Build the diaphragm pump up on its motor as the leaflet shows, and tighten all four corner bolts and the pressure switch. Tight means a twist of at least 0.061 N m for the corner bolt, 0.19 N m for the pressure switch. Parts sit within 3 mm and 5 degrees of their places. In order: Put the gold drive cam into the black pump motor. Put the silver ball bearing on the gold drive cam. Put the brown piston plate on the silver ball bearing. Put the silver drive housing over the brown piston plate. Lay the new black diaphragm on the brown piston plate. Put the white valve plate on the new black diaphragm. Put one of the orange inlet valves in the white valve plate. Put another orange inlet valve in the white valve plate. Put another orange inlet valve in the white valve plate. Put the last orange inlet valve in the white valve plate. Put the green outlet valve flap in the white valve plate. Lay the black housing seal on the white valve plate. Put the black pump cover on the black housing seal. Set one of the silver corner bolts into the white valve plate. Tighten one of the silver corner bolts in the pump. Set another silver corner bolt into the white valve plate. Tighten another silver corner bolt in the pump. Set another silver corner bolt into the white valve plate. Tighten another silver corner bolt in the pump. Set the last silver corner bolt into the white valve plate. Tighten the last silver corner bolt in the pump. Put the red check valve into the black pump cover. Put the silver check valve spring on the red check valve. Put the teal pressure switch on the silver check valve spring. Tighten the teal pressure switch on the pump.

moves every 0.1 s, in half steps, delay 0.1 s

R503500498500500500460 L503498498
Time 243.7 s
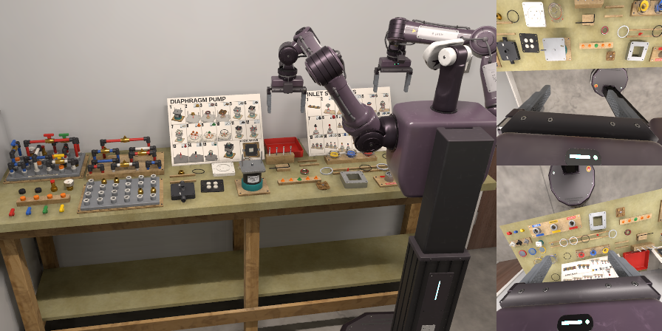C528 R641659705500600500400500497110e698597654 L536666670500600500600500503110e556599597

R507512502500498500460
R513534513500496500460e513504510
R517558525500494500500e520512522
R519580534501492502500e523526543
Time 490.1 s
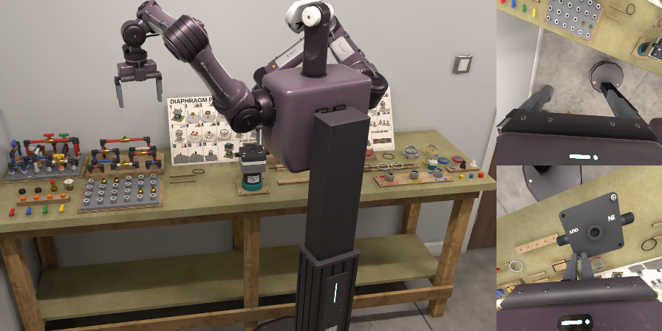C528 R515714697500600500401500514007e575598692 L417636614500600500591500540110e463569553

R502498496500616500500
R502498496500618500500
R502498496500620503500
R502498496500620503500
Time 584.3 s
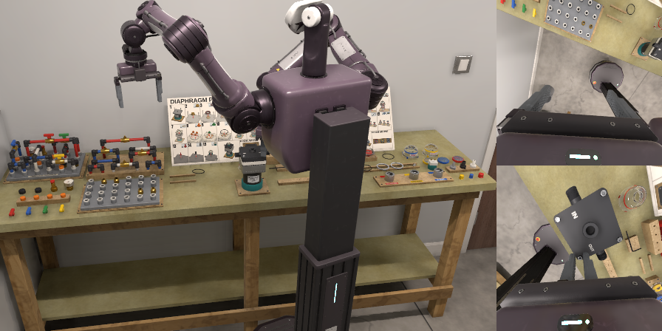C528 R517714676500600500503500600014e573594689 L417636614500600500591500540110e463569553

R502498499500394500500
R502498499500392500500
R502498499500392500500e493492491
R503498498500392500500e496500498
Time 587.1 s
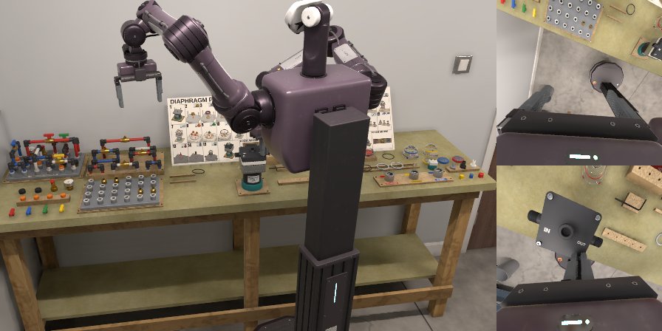C528 R517714677499600500592500539006e580611698 L417636614500600500591500540110e463569553

R503498495498616501500e506528508
R503498495498616501500
R501498494498618501500e500514503
R501498494498618501500e497504500
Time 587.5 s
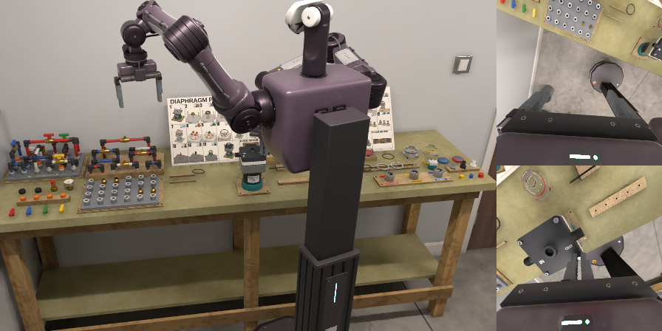C528 R518714677500600501588501452006e582616700 L417636614500600500591500540110e463569553

R501500494498616501514e498506501
R501498494498616501508e497502500
R501498494498600501500
R499498496498516501500e499496498
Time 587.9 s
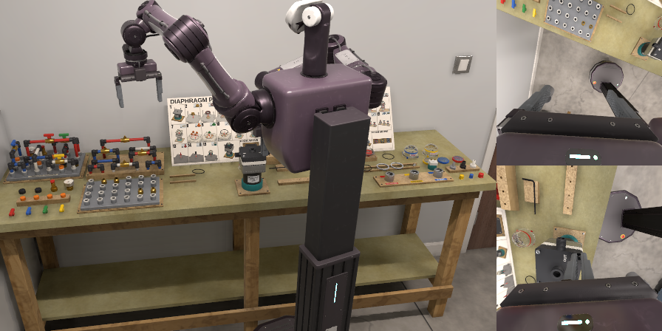C528 R518714677500600501519501402012e582617700 L417636614500600500591500540110e462569553

R503500500500430500500
R503500500500390500500
R503498500500382500500e490470490
R503498500500382500500
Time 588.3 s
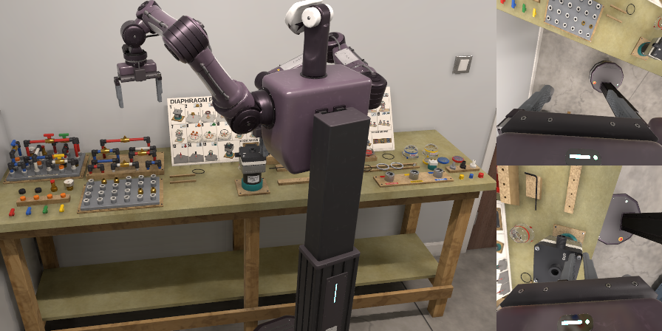C528 R517714677500600500564500423014e580612698 L417636614500600500591500540110e463569553

R503498498500384500500
R503498498500384500500
R502498499500382500500
R503498500501382502500
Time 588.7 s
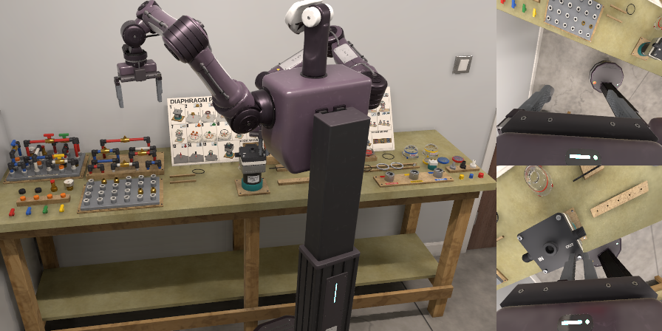C528 R517714677500600500600500502014e578606696 L417636614500600500591500540110e463569553

R504498499501384502500
R503498498500384500500e486468483
R502498499500384500500
R502498499500382500500
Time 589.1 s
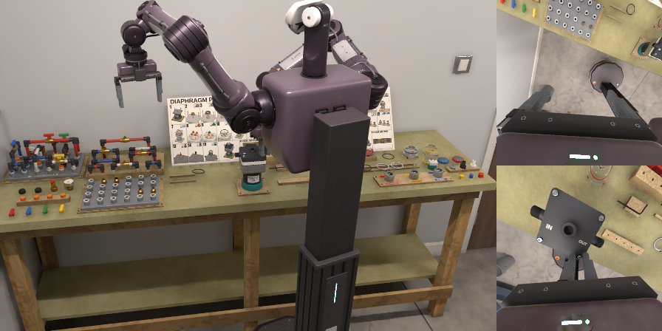C528 R517714677500600500561500580014e576599693 L417636614500600500591500540110e463569553

R504500499500382500500e481468476
R504500499500384500500
R504498499501384502500
R504498499500384500500
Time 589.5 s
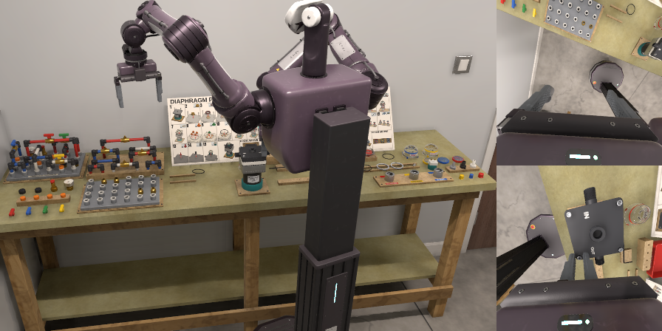C528 R517714677500600500475500597014e572592687 L417636614500600500591500540110e463569553

R504498499500384500500e478472469
R502498499500384500500e482478474
R502498499500382500486e494496492
R502500499500384500500
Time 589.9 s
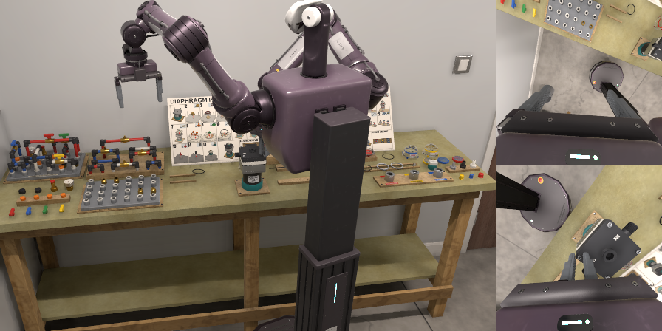C528 R517714676500600500409500541014e569588683 L417636614500600500591500540110e463569554

R503500500500392500500
R504498499500432500500
hold
hold
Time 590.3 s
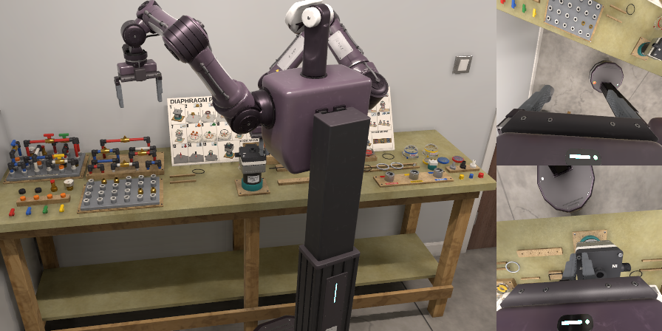C528 R517714677500600500402500479007e567585680 L417636614500600500591500540110e463569554

R503500498500500500500
hold
hold
R503500498498550501500
R502498496498600501500e528542549
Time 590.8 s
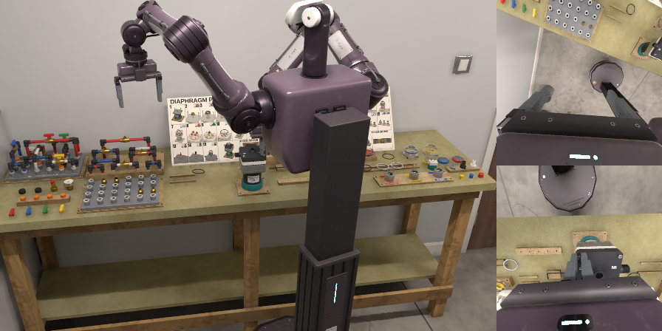C528 R518714677500600500401500484007e568586681 L417636614500600500591500540110e463569554

R503498498498616501500
R503498498498618501500
R503498498500618500500
R503498498500618500500
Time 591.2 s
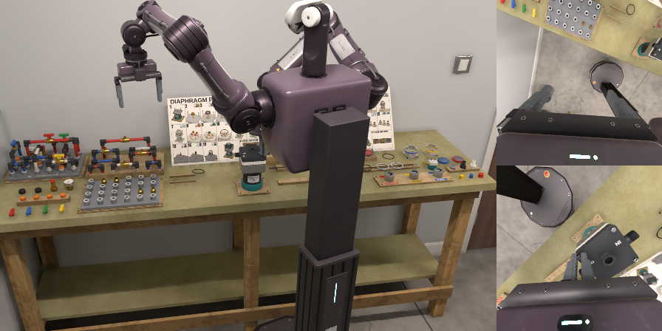C528 R517714677500600500425500566007e574595690 L417636614500600500591500540110e463569553

R503498498500618500500
R502498496500616503500
R502498496500616503500
R502498496498616501500e508530514
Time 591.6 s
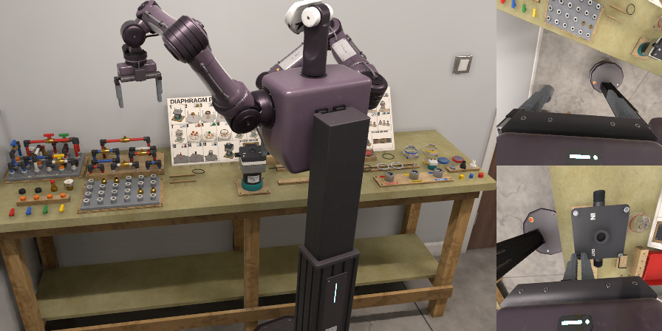C528 R517714677499600500505500600007e578603695 L417636614500600500591500540110e463569553

R502498496500618500500
R502498496500618500500
R503498498498616501500
R503498498498616501500e506518508
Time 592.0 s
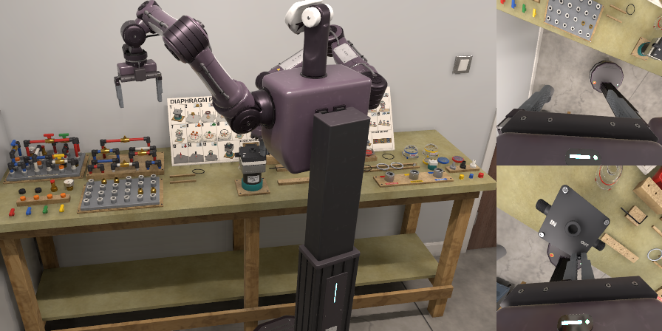C528 R517714677500600501582500558007e580610698 L417636614500600500591500540110e463569553

R503498498498616501500
R503498498500616500500e503524508
R503498498498618501500
R503498498498618501500e505526506
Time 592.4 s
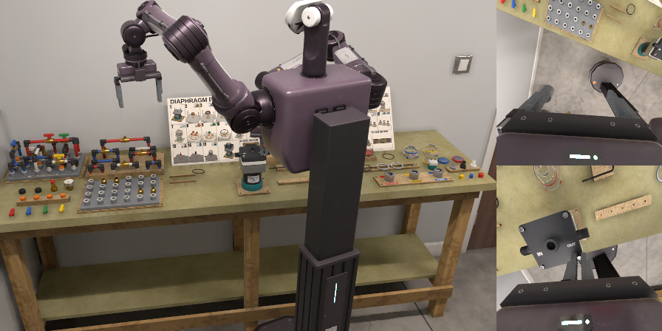C528 R517714677500600501596500473007e582615700 L417636614500600500591500540110e463569553

R503498498498618501500e498516501
R503498498500616500514e496496498
R503498498500616500508e496498498
R503498498498602501500e493490495
